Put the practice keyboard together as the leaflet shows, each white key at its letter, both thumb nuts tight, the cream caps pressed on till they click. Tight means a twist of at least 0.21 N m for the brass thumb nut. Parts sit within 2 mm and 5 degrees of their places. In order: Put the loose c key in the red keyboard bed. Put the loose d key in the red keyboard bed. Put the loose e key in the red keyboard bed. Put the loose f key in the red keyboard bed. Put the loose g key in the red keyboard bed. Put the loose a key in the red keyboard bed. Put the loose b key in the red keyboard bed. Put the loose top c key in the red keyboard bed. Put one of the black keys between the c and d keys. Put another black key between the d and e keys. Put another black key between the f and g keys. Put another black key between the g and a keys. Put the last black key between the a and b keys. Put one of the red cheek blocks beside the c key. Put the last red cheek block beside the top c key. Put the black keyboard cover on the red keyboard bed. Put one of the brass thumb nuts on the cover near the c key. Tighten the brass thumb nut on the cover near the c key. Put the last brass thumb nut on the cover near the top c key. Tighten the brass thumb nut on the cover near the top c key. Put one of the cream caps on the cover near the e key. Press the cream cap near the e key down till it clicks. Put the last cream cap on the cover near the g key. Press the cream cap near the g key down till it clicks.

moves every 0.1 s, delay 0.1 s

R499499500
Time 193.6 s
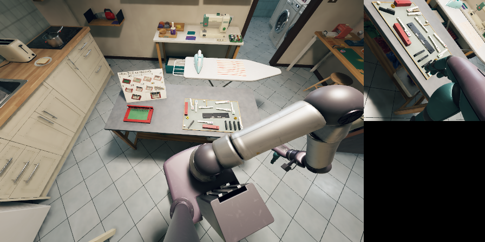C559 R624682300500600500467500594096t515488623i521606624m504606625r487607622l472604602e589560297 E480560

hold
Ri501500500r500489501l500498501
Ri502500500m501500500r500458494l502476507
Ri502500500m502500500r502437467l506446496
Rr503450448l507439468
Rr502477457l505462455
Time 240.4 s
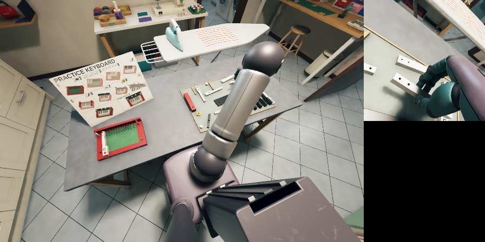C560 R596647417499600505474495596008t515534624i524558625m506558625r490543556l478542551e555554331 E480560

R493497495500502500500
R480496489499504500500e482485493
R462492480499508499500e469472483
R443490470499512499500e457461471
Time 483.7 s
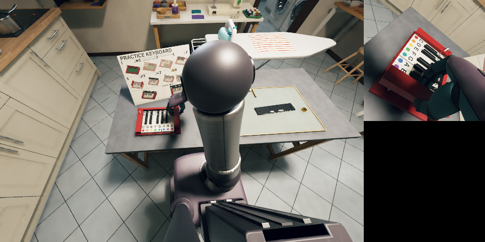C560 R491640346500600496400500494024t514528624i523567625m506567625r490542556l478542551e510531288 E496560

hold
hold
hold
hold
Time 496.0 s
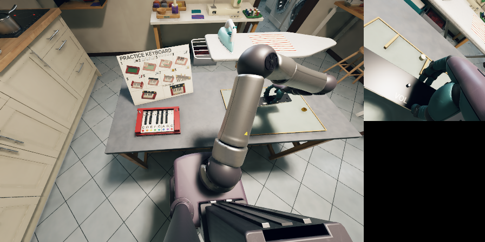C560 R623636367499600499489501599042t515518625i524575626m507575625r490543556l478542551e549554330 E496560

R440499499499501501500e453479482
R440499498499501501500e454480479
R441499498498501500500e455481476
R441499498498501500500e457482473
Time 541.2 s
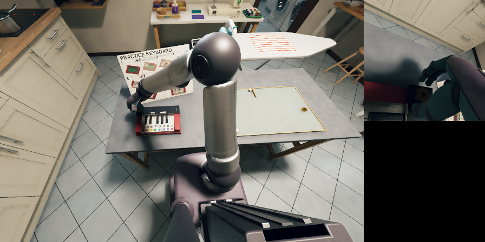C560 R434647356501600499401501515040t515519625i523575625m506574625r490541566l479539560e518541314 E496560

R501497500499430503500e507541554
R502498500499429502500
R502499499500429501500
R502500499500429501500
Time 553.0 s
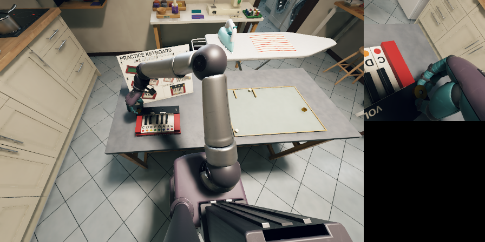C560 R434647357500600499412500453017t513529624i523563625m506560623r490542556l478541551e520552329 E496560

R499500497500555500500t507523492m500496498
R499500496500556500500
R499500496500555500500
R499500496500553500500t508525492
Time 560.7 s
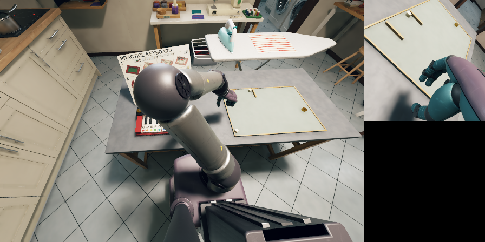C560 R562639360499600498597502524041t515519624i523575625m506574625r490540566l479539560e489541291 E496560

R589500504501493500500
R588501504501493500500
R586501504501493499500
R584501504501494499500
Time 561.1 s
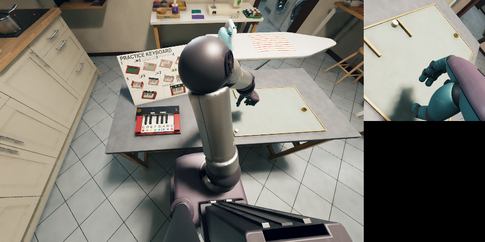C560 R594640361498600498595502532041t515519624i523575625m506574625r490540566l479539560e514536305 E496560

R582501504501494499500
R582502503501494499500
R584503503501494500500
R587504503502494500500
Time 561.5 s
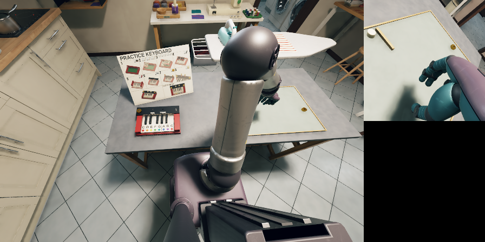C560 R617641362499600498592502538041t515519624i523575625m506574625r490540566l479539560e531537310 E496560

R589505503502494500500
R589506503502494499500
R589506503501493499500
R588506503501493499500
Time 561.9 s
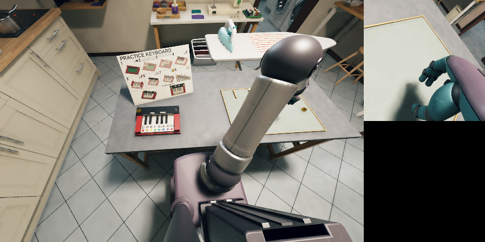C560 R645643363499600498590502545041t515519624i523575625m506574625r490540566l479539560e555541312 E496560

R588506503501493500500
R588506503502494500500
R588506503502494500500
R584506502502494500500
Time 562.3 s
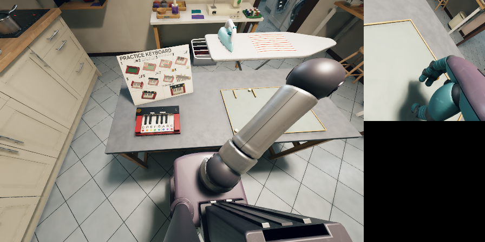C560 R677646364499600498585502552041t515519624i523575625m506574625r490540566l479539560e584557310 E496560

R572505501501495499500
R554504500501496499500
R532502499
hold
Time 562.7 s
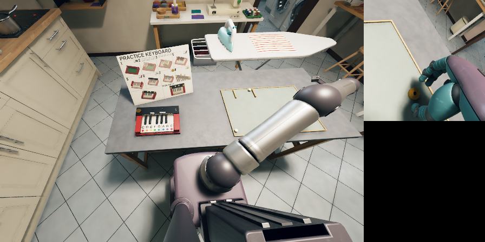C560 R696647364499600498583502556041t515519624i523575625m506574625r490540566l479539560e597571309 E496560

hold
hold
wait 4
R498498500
hold
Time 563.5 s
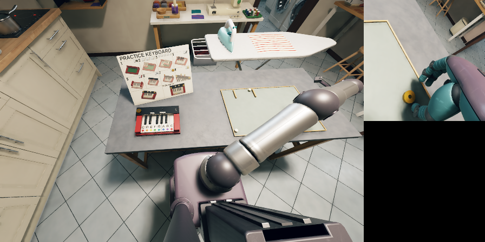C560 R698648364499600499582501557041t515519624i523575625m506574625r490540566l479539560e600576308 E496560

hold
R498499499
hold
hold
R499507498501501500500
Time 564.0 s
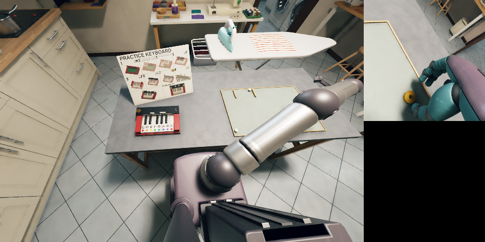C560 R698648364499600499582501557041t515519624i523575625m506574625r490540566l479539560e600575308 E496560

R500516496502502500500
R500523496
R500524497
R500523498
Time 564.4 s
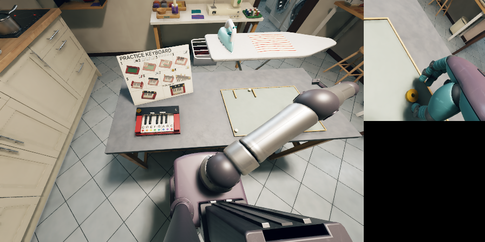C560 R698653364499600500583500555041t515519624i523575625m506574625r490540566l479539560e601577308 E496560

R499522498t500506500i500494500m500495500
R499516499t500512500i500488500m500489500
R499508499t500508500i500491500m500492500
R499502500t500508498i500496499m500496499r500500499l500500499
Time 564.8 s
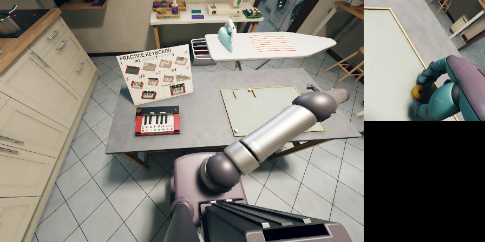C560 R698660364499600500583500555025t515527624i524567626m506567625r490540566l479539560e602579308 E496560

Rt502519494i499492497m500492497r500500497l501500498
Rt503530488i498486495m499487494l501500497
Rt504530488i498484495m499486494r500500497
Rt503526490m500488495r500500497l501500497
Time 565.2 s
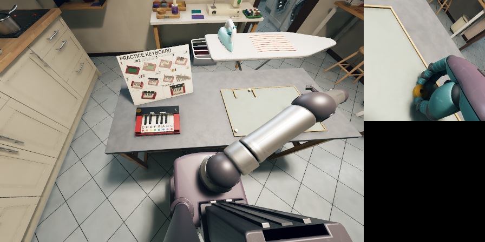C560 R698660364499600500583500555018t515531623i524566625m506564624r490540564l479539558e602579309 E496560

R499497499t502518494i498488497m500492497r500500497
R499487499t502517495m500493498r500500497l501501498
R499475499t502516495i498490497m500494498r500500497l500500498
R500464499t502514496l500500498
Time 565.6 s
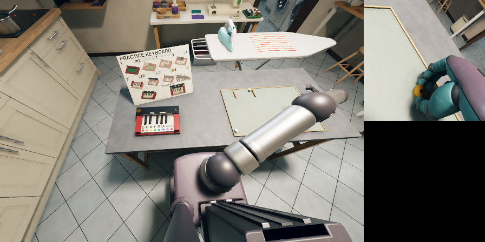C560 R698659364499600500583500555018t515531624i523566625m506563624r490540560l480539554e601578308 E496560

R500462499t502513496i499491498m500495498r500501497l500500498
R500473499t502513496i499492498l500501499
R499485499t502512496m500496498l500501499
Rt501512497r499501499l500501499
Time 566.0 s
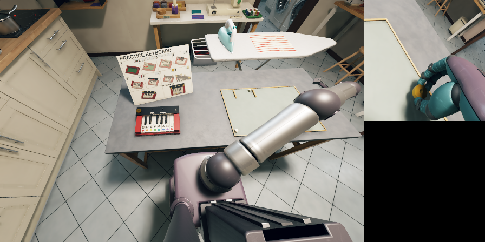C560 R698649364500600501583500555019t515531624i524566625m506563624r491541557l479540552e600575308 E496560

Rt501511497l500501499
Rt501512497r499502499
Rl500501500
R493498499500496500500
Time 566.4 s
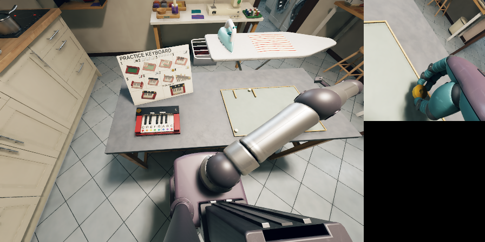C560 R698648364499600500583500555019t515530624i524565625m506563624r490543556l478541551e600574308 E496560

R481496498500489500500
R463494497500479500500
R442491497501467500500e489458466
R426489497501458500500e489456456
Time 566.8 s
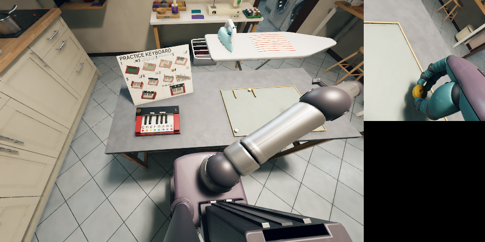C560 R688647363499600500571501570019t515530624i524565625m506563624r490543556l478542551e597566302 E496560

R416488497501452500500t502514495i499491497m500495498
R413487497500450500500t502516495i499490497m500494498
R412488496500449500500t503518494i498489497m500493498
R412489496501449500500t503519494
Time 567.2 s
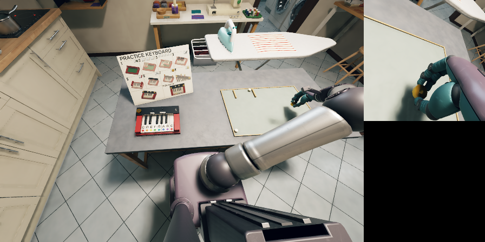C559 R661643363500600499525501597019t515531624i524565625m506563624r490543556l478542551e594554287 E496560

R413490496501449501500t503520494i498487497m499491497
R413491496501450501500i498487496
R413492495500450501500t502518494m500492497
R413494495500450501500t502517494i498489496m500494497
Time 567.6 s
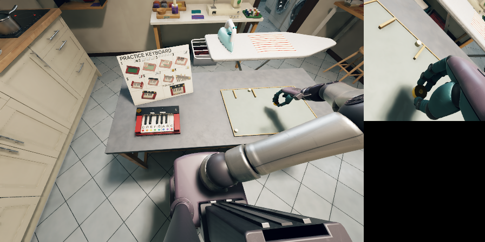C559 R637641363501600500475500597018t516531624i523565626m506562624r490543556l478542551e592550281 E496560

R413495495500449501500t501516495i499490497m500495498
R413497495499449501500t501515495
R413497495499449501500
R412497495499450501500t502515496
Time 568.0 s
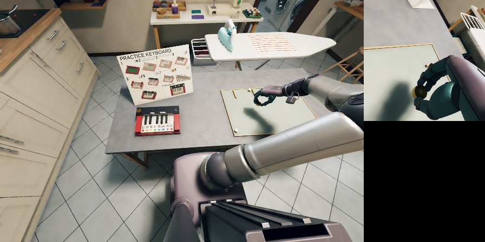C559 R605640362501600500422501562019t515530624i524565625m506563624r490543556l478542551e588547281 E496560

R413498495499450502500
R413498495499450502500
R414498495499450501500
R413498495500450501500t502514495i499491497
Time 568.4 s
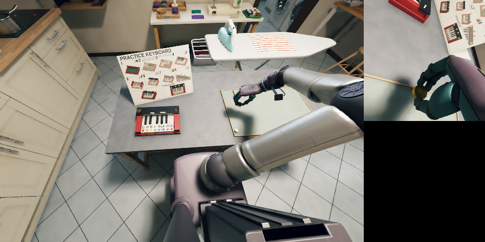C560 R576639361500600500401500511019t515530624i524565625m506563624r490543556l478542551e585546287 E496560

R413498495500450501500t502514496m500495498
R414498495500450501500
R414498495500450501500
R415498495500450501500t502516495
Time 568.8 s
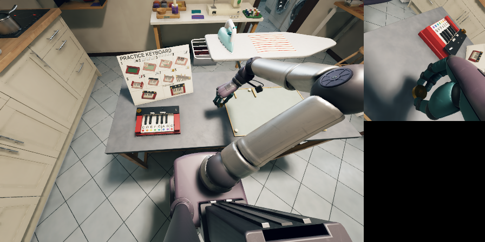C560 R548639360500600500411500455019t515530624i524565625m506563624r490543556l478542551e580547299 E496560

R414498495500450501500
R415498495500451501500
R414498495500451501500
R415498495500451501500
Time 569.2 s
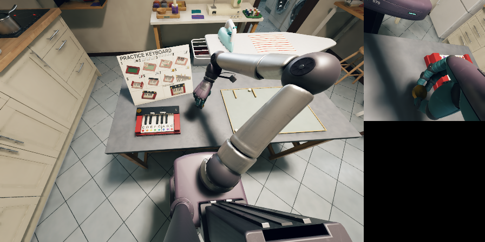C560 R524638359499600499443499418019t515530624i524565625m506563624r490543556l478542551e574550311 E496560

R416498495500451501500
R424498496500456501500i498490497m500494497
R438499496501464500500
R458499497501476500500
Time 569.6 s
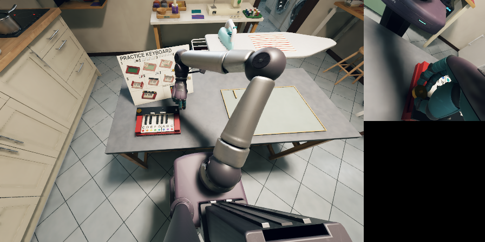C560 R495638358499600498499498400019t515530624i524565625m506563624r490543556l478542551e554558332 E496560

R478499497501487500500t502514496i498491498m500495499
R492499499t502512497i498492498m500497499
Rm500496499
Rt501511497
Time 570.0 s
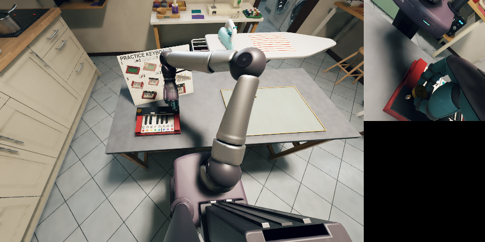C560 R489638358499600499510499401019t516530624i523565625m506563625r490543556l478542551e549560335 E496560

Ri499492498
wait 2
R502499499
Rt501510498m500497499
R502499499i499493498
Rt501510497
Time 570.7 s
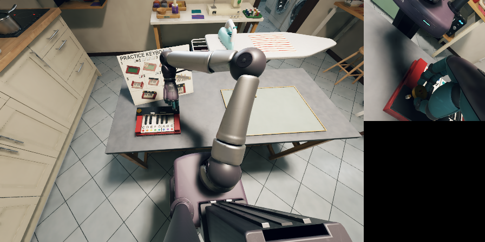C560 R489638358499600499510499401019t516530624i523565625m506563625r490543556l478542551e549560335 E496560

hold
Rt501509497
hold
R501500499t500510497
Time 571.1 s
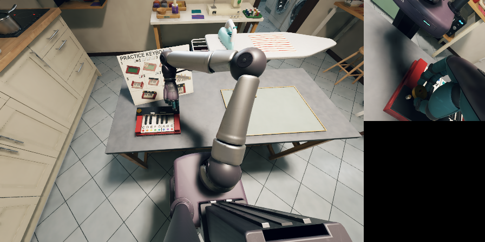C560 R489638358499600499510499401019t515530624i523565625m506563625r490543556l478542551e549560335 E496560

R502505500t501511497i499493498
R502510501t501512497m500496498
R502514501
R502514501
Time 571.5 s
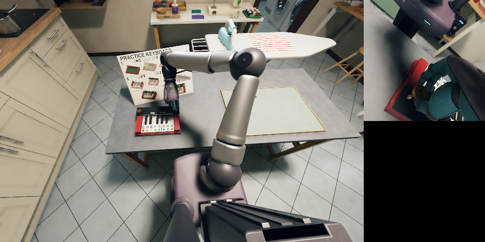C560 R489640359499600499510499400019t515530624i523565625m506563624r490543556l478542551e549561336 E496560

R502512501
R501509500
R501507499
R501506499
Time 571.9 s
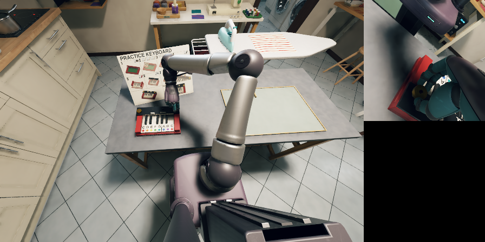C560 R490644359499600499510499401019t515530624i523565625m506563624r490543556l478542551e549562337 E496560

R501505499
R501505499
hold
hold
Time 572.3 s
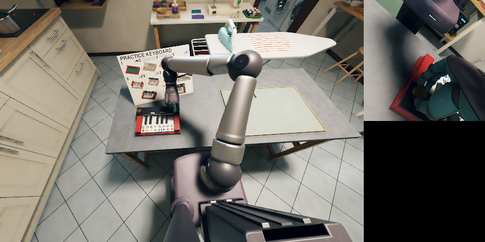C560 R490646359499600499510499401019t515530624i523565625m506563624r490543556l478542551e549563337 E496560

Rt502514497i499492498
Rt502516495i499491497m500495498
Rt502518495i499490497m500494498
Rt502517495
R501500499500504500500
R501500499500513500500t502516495i498491497m500495498
R501500499500526500500
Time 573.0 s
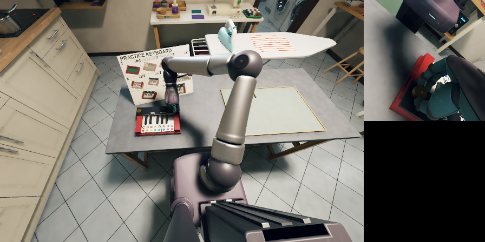C560 R490646359499600499506499400019t515530624i524564625m506562624r490543556l478542551e550563337 E496560

R501500499499539500500
R501500499499548500500
R501500498499553500500
R501500498500555500500t503517495i499491498
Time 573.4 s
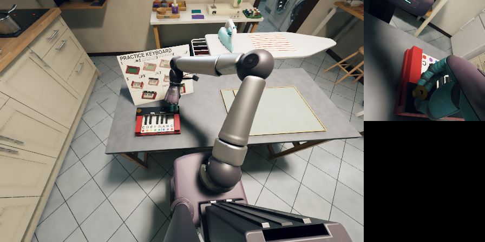C560 R490646359500600499459499409019t514530624i523564625m506562624r490543556l478542551e556559332 E496560

R501500498500556500500t504518495
R500500498499556500500
R500500498499556500500t504517495
R500500498499556500500i499493498
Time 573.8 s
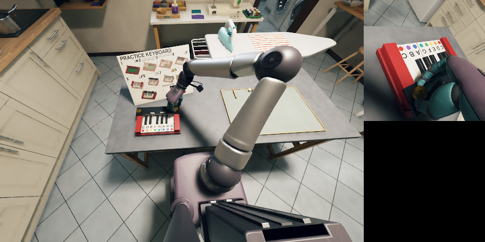C560 R490646359500600499417499444019t514529624i524564625m506562624r490543556l478542551e562552323 E496560

R499501497500556500500t505516496
R499501497500556500500t505515496m500496499
R499501497500556500500i499494498
R499501497499556500500t505515496m500497499
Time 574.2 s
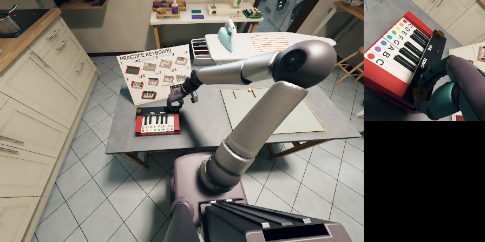C560 R489646359499600499401500511019t514528624i524563625m506562624r490543556l478542551e561540306 E496560

R499501497499555499500t505514496i499495499
R499501497500550499500m500498499
R498501497500541499500
R498501498500532500500
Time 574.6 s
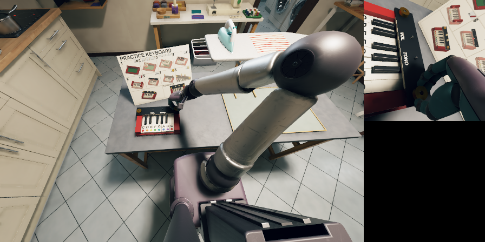C560 R490646359500600499423501564019t514529624i523563625m506562624r490543556l478542551e549531294 E496560

R498501498500527500500
R498501498500525500500t506515496i499494498m500497499
R498501498500521499500
R498501498500517500500
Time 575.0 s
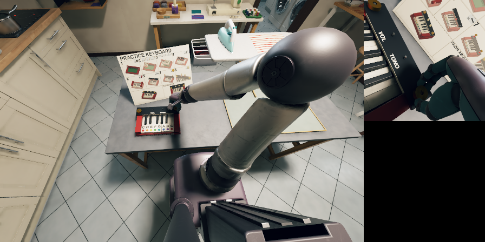C559 R490646359499600498445501583019t514529624i523563625m506562624r490543556l478542551e536528288 E496560

R498501498501514500500t507517495m500496499
R498501498500513500500i499494498
R498501498500512500500t507518495i499493498
R498501498500512500500
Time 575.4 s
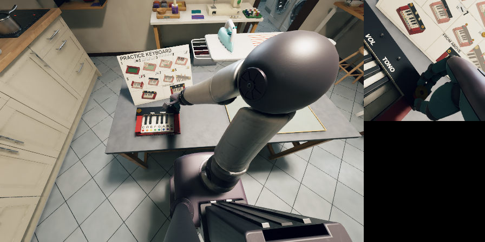C559 R490646359499600499458501591019t514529624i523564625m506562624r490543556l478542551e527527284 E496560

R498501498500512500500m500495498e474501487
R498501498500512499500
R498502499500513499500
R498501499500515499500e466505484
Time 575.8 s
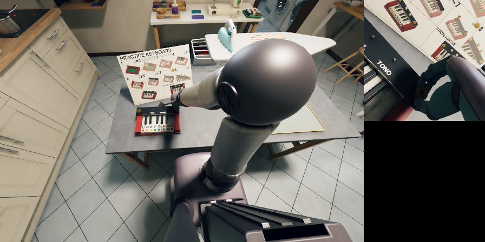C559 R490646359499600499470501595019t514529624i523564625m506562624r490543556l478542551e521527280 E496560

R498501499500516500500
R498501499500518500500
R498501499500519499500
R497501499500519499500
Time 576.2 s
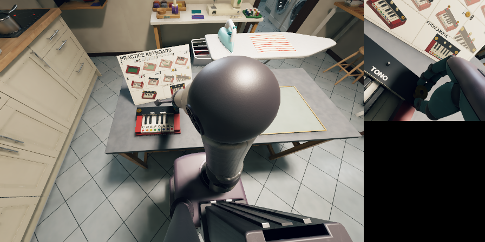C559 R490646359499600498488501599019t515529624i523564625m506562624r490543556l478542551e511529275 E496560

R498501499500523499500e454517477
R498501500500534499500
R498501500500544499500
R498501500500552499500
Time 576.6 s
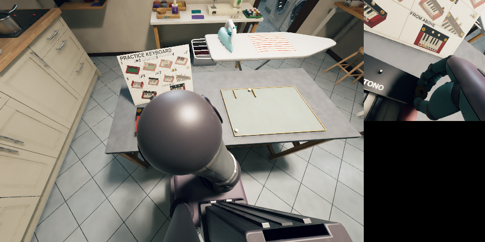C559 R490646359499600498525502597019t515529624i523564625m506562624r490543556l478542551e490537265 E496560

R498501500500554499500
R498501501500555499500
R498501501500556499500
R498501501500556499500
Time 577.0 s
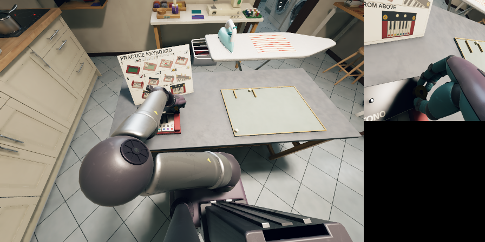C559 R490646359499600499576501565019t515529624i523564625m506562624r490543556l478542551e469554261 E496560

R499501501500556499500
R499501502499555499500
R499501502499555499500
R500501502499555500500
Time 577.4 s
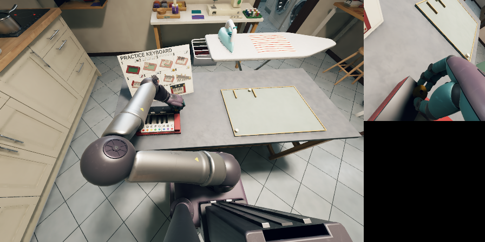C559 R490646359499600499600501507019t515530624i523565625m506563624r490543556l478542551e459567271 E496560

R500501502499556500500
R500501501499556500500
R501501501499553500500
R501501501499544500500t504516495i498490497
